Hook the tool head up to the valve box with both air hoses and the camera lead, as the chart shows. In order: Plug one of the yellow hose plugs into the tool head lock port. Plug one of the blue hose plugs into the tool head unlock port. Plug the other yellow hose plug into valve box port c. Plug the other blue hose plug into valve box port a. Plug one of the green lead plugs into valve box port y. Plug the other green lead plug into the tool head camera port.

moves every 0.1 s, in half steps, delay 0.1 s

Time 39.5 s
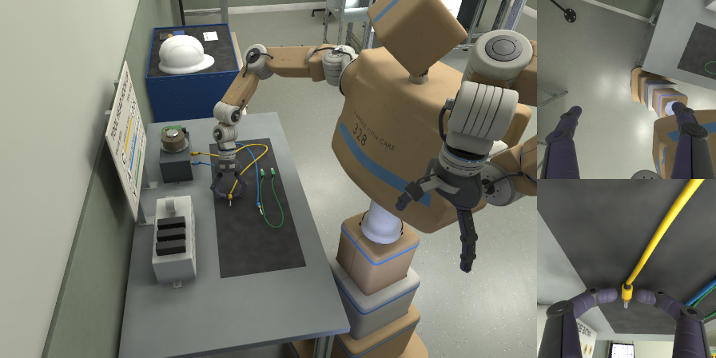C541 R463742501504588453600500509023t500480630i500520630e492639559 L567624359500600500454500589126t500575646i500426647e623562358

hold
hold
Rt500506500i500496500
hold
Ri500496500
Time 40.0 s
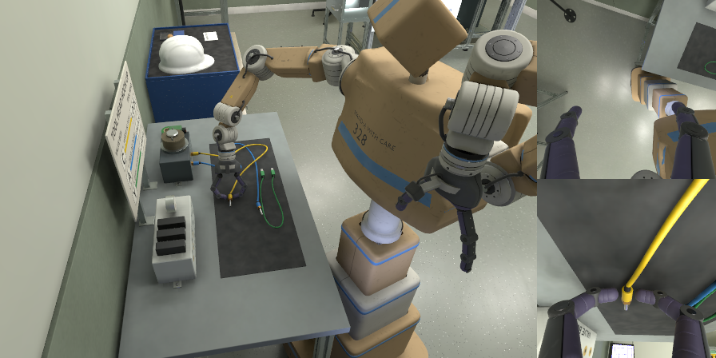C541 R463743501504588453600500509018t500483630i500518630e491640558 L567624359500600500454500589126t500575646i500426647e623562358

Rt500503500i500496500
Ri500496500
Rt500497500i500496500
Rt500501499i500495498
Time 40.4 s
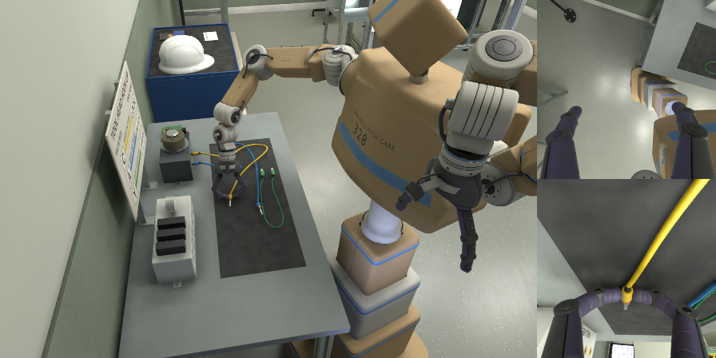C541 R463743501504588453600500509011t500486630i500514630e492640558 L567624359500600500454500589126t500575646i500426647e623562358

Rt500509494i500486491
Rt500516490i500479485
Rt500512493i500483489
R504490498t500509495i500487493
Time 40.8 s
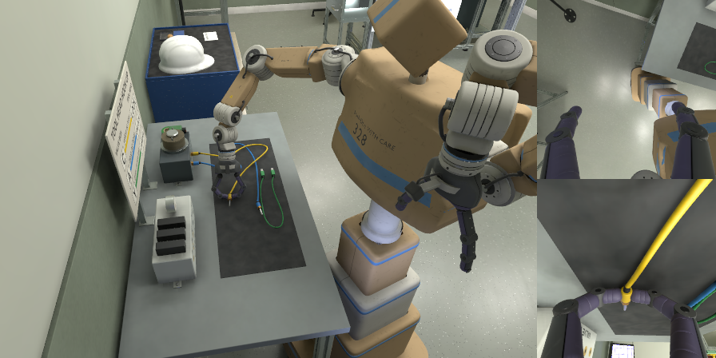C541 R463743501504588453600500509008t500487629i500512629e491640558 L567624359500600500454500589126t500575646i500426647e623562358

R504478500t500507497i500489495
R502460500
R502440500t500507496e503468516
R502422490500508500500e511460524
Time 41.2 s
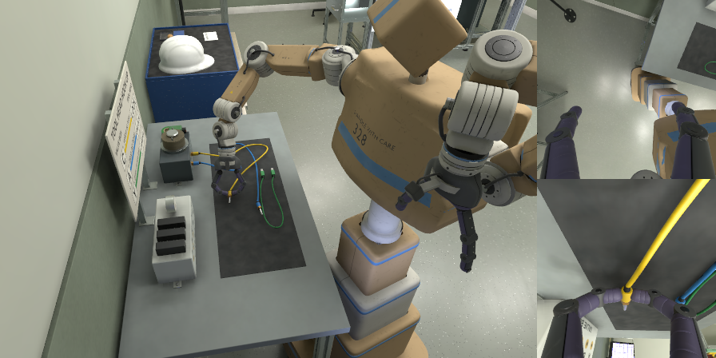C541 R463737501504588453600500509008t500487629i500512630e492638560 L567624359500600500454500589126t500575646i500426647e623562358

R503410474500520500500t500509495i500486492e511462524
R502424456500536500500t500511494i500484490
R503452440500552498500t500512492i500481488
R503478430500560498500t500512493i500482489
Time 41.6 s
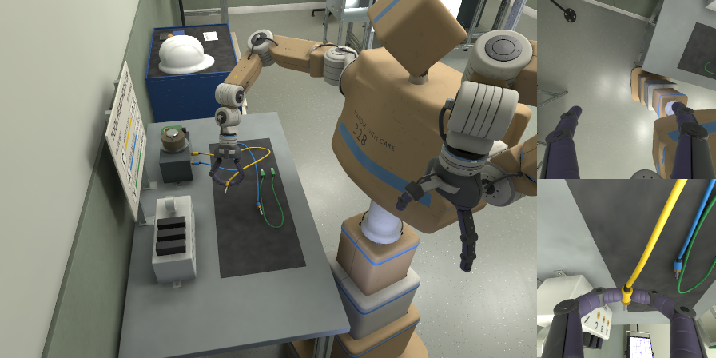C541 R462721495494588454599501489008t500488629i500512630e495630565 L567624359500600500454500589126t500575646i500426647e623562358

R500490424498562500500t500512492i500481488
R500496424498564500500t500513491i500479486
R501498428500564500500t500515490i500477484
R503498428500564500500t500513491i500479486
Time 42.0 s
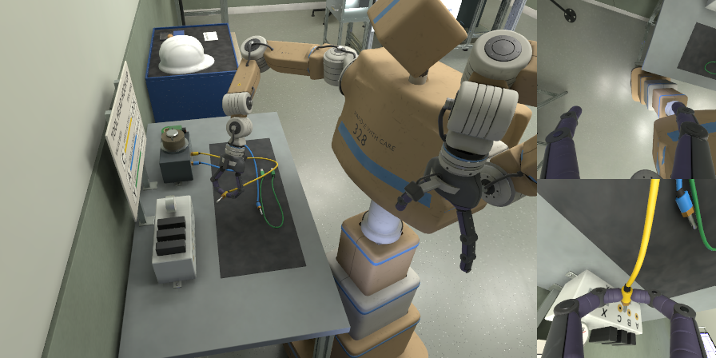C541 R461720479474588461584500445007t500488629i500512630e489632557 L567624359500600500454500589126t500575646i500426647e622562358

R503496426500564500500t500515490i500477484
R500496422500564500500t500516489i500476482e459504354
R498496422500564502500
R493506428502562502500
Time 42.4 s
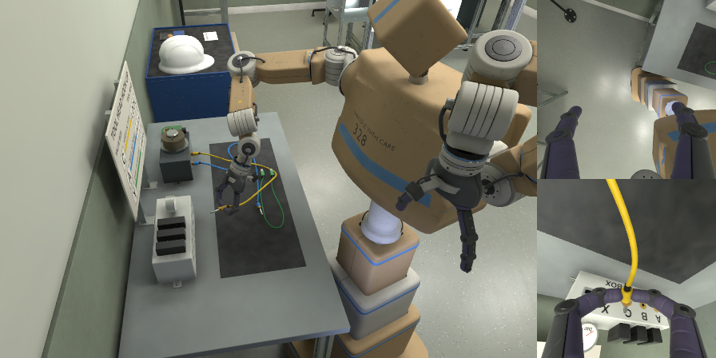C541 R461720464460588476551499414007t500488629i500512629e480635534 L567624359500600500454500589126t500575646i500426647e623562358

R487524435502556500500
R482534451500544500500
R483538475500524500500
R484532493
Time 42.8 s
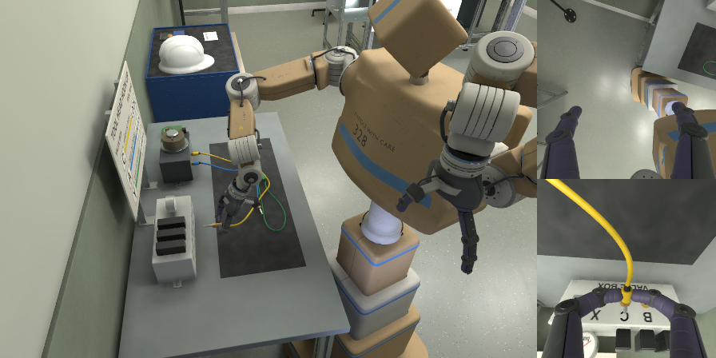C541 R457726451454588491518499402007t500488629i500512629e481639507 L567625358500600500455500589126t500575646i500426647e623562358

R488522501500502500500
R494512502
R498506502
R500502500
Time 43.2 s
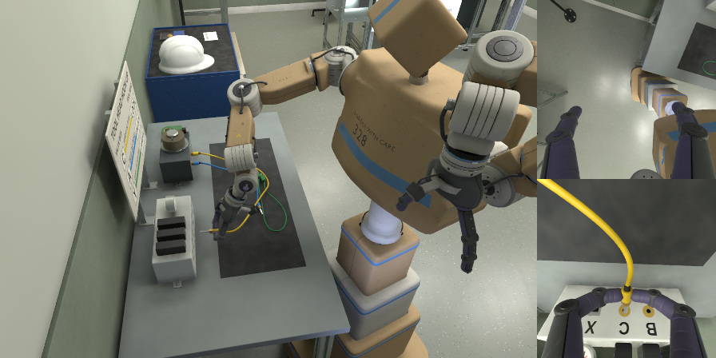C541 R455730451454588492516500401007t500488629i500512629e482642504 L567625359500600500454500589126t500575646i500426647e623562358

hold
R502498502
hold
Rt500512492i500480487
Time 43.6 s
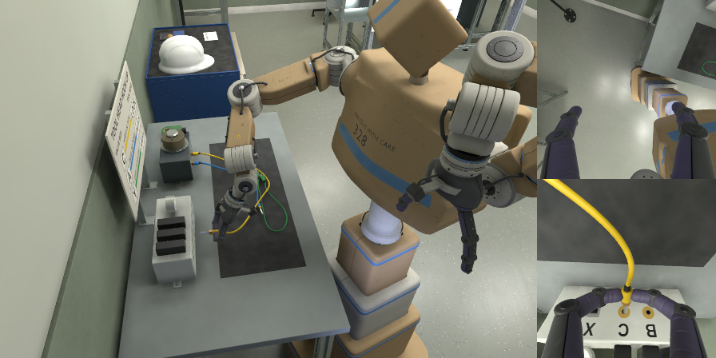C541 R455731451454588492516500401007t500488629i500512629e482643504 L567625359500600500454500589126t500575646i500426647e623562358

Rt500509495i500485491
Rt500506497i500489494
R500498504
hold
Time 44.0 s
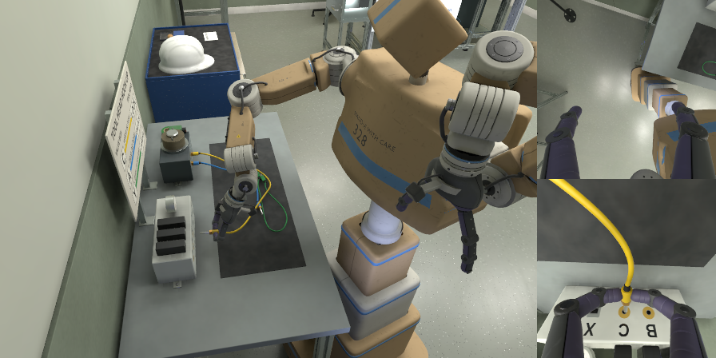C541 R455731451454588492516500401008t500488629i500512630e482643504 L567625359500600500454500589126t500575646i500426647e623562358

hold
hold
R490498502502502492500
R478498501503502484500
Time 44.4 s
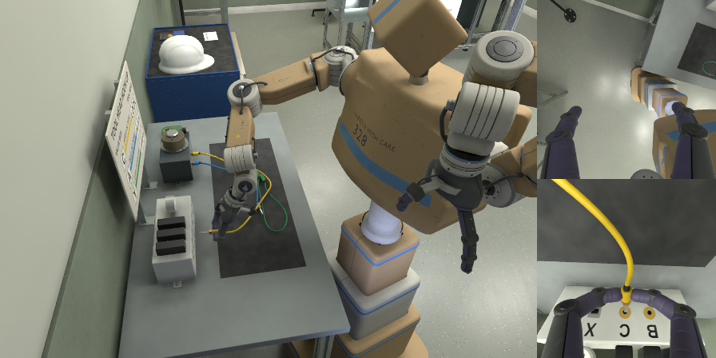C541 R455731451454589492516500401008t500487630i500512630e482643504 L567625359500600500454500589126t500575646i500426647e623562358

R472496497503500486500t500508495i500487493
R468496496502500490500t500510494i500485491
R468496498t500512493i500482489
R472496497t500508495i500487493
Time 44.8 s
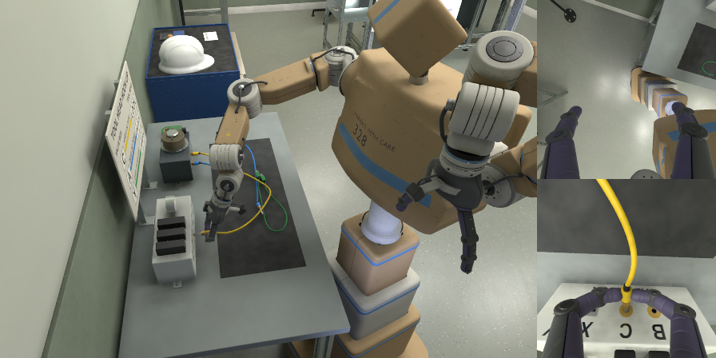C541 R448731450463593494516500401008t500488629i500512630e482641502 L567625359500600500454500589126t500575646i500426647e623562358

R476496499t500508495i500486492
R474496499t500510494i500483490
R474496499t500512492i500481487
R470496499t500513492i500479486
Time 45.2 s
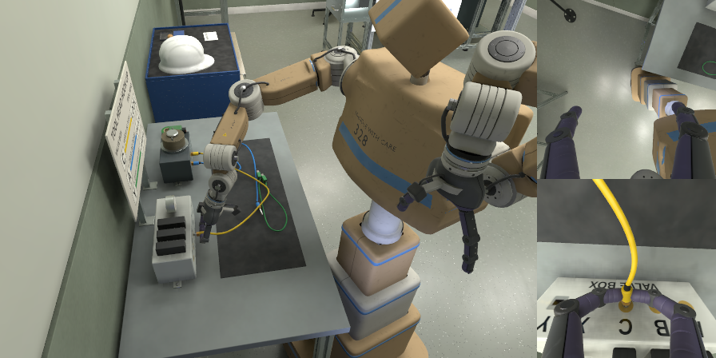C541 R445731450464593494516500401008t500488629i500512630e482641500 L568625359500600500455500589126t500575646i500426647e623562358

R468496500t500515490i500476483
R474494499i500475482
R480494501
hold
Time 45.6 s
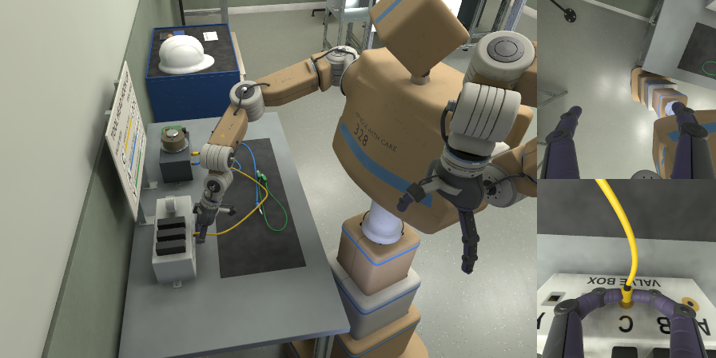C541 R442732449464593494516500401007t500488628i500512629e483642498 L567625359500600500455500589126t500575646i500426647e622562358

hold
hold
R486494503
R492494502
R498494504
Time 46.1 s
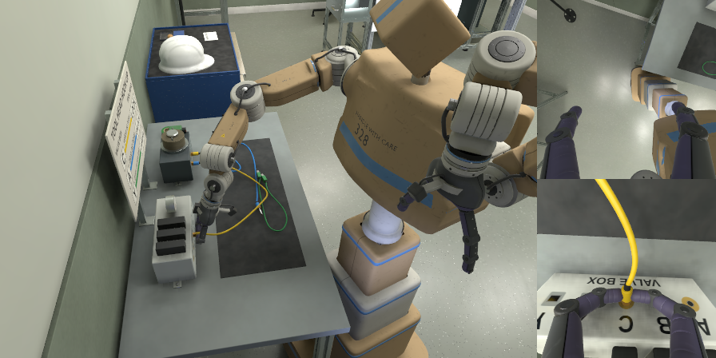C541 R442732449463593494516500401007t500488628i500512629e483642498 L567625359500600500454500589126t500575646i500426647e622562358

R504494504
R504494504
R504494504
hold
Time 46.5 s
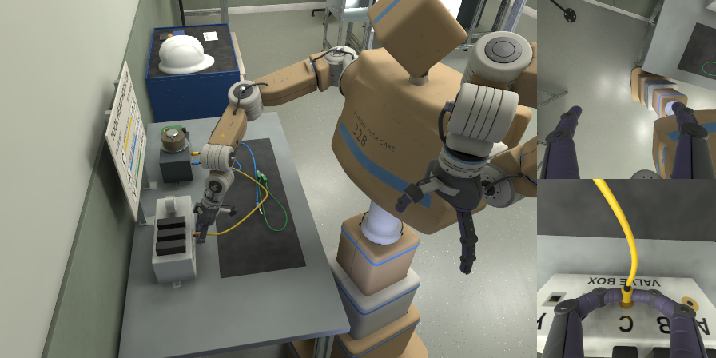C541 R442732449463593494516500401007t500488629i500512630e483642500 L567625358500600500454500589126t500575646i500426647e622562358

hold
R502494504t500512492i500480487
R500494504t500504498i500492497
Rt500499500i500501500
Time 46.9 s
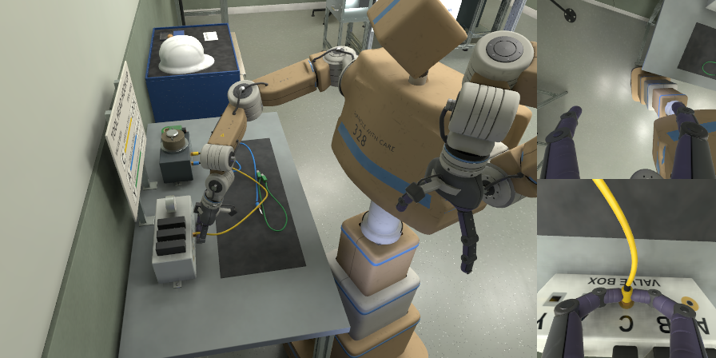C541 R442731449463593494516500401007t500488629i500512630e482641500 L567625359500600500454500589126t500575646i500426647e623562358

R500492504t500497500i500503500e500492494
R502484504t500495500i500504500
R508472504t500491500i500508499
R526454507500498500500i500507500
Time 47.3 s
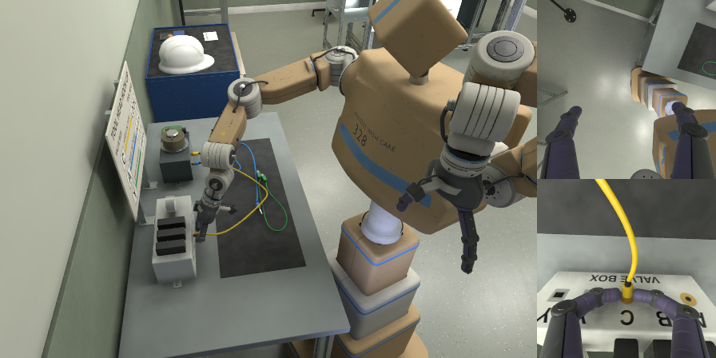C541 R442729450463593494515500401015t500484629i500516630e482640500 L567625359500600500454500589126t500575646i500426647e623562358

R545440510500494500500i500504500
R561450519498474502500
R569468527494452502500t500500501
R572484531492436502500
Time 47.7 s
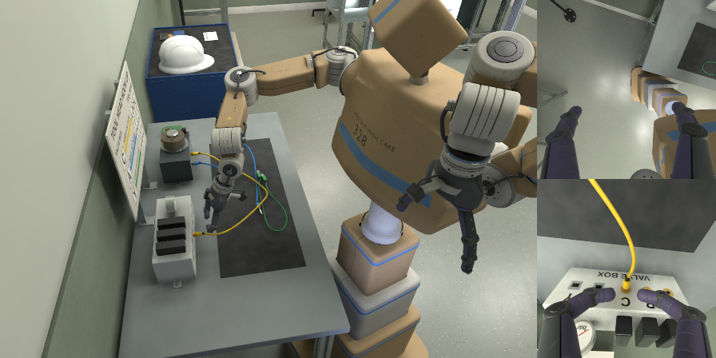C541 R452719452462592488528499404027t500478629i500521630e480634507 L567625358500600500454499589126t500575646i500426647e623562358

R566494531492432502500e499492600
R566498531492430500500
R563498529490432498500
R563500529490432498500
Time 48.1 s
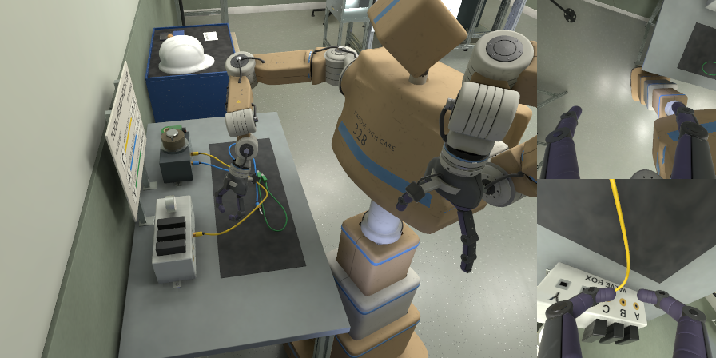C541 R466718458472590467570495429027t500478630i500521630e479633528 L567625359500600500454500589126t500575646i500426647e623562358

R561500527490430498500
R561500527490428496500
R561498527490430496500
R563498527492430494500
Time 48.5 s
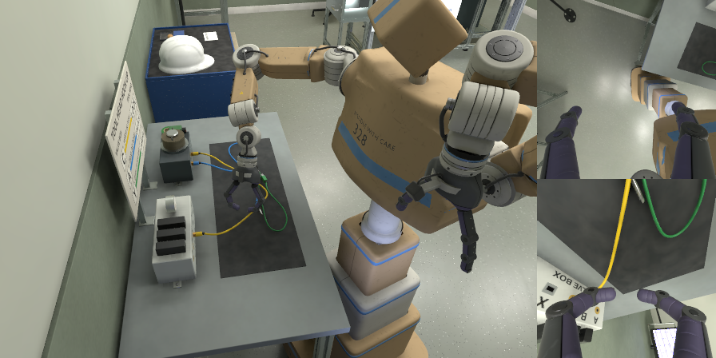C541 R479718463494588452595491472026t500478630i500521630e484634545 L567624359500600500454500589126t500575646i500426647e623562358

R561504525492430494500
R555528523494436494500
R547554520496446494500e493518478
R531566511496466496500
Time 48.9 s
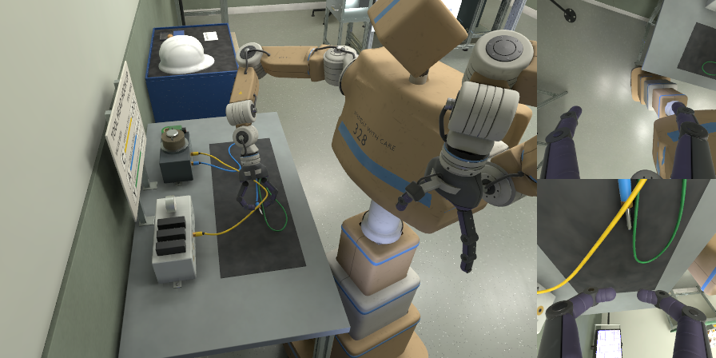C541 R492722468520585451597487519026t500478630i500521630e486635550 L567624359500600500454500589126t500575646i500426647e623562358

R512570505498486498500
R504568508
R499558514
R493538530
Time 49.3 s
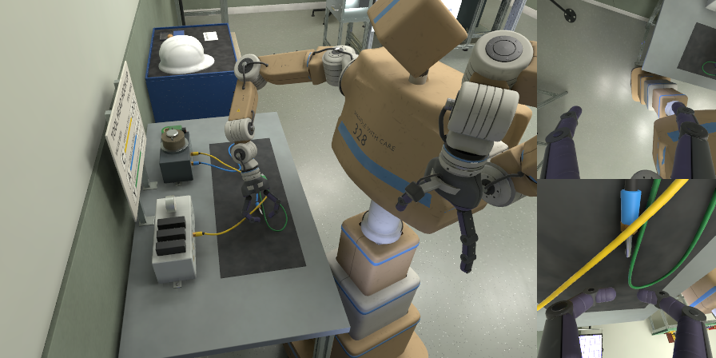C541 R494737470527584453594486530026t500478630i500521630e485642545 L567625359500600500454500589126t500575646i500426647e623562358

R488516545
R486504551
R488500547
R488498543
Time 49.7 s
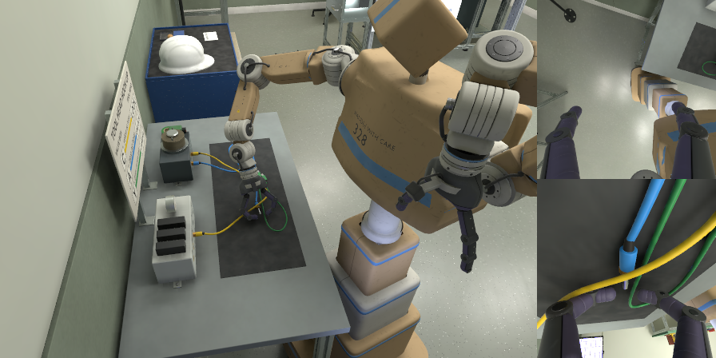C541 R492741479527584453595486530027t500478630i500521630e487644549 L567624359500600500454500589126t500575646i500426647e623562358

R490498541
R490498539
R492496534
R493496526
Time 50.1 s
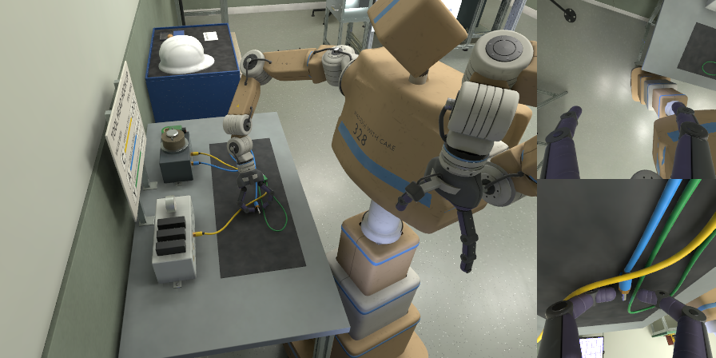C541 R489742487527584453595486529027t500478630i500521630e489642554 L567625359500600500454500589126t500575646i500426647e623562358

R497498518t500499499
R499498512
hold
R502498502
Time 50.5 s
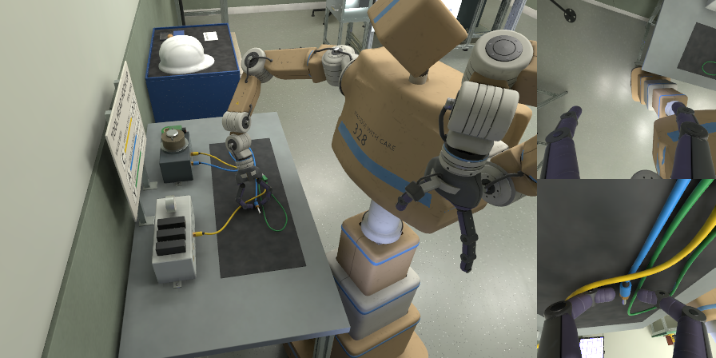C541 R488741490527584453595486529027t500477630i500521630e490641556 L567624359500600500454500589126t500575646i500426647e623562358

hold
Rt500501500
hold
Rt500501501
hold
hold
R502496498
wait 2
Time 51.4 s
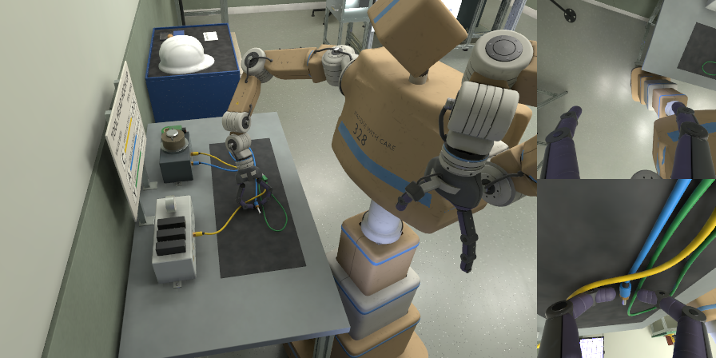C541 R488742490527584453595486529027t500478630i500521630e490641556 L567624359500600500454500589126t500575646i500426647e623562358

hold
R496500502500504502500t500501499i500498499
R490502504498510506500t500504498i500494498
R486502503496512510500t500502499i500498499
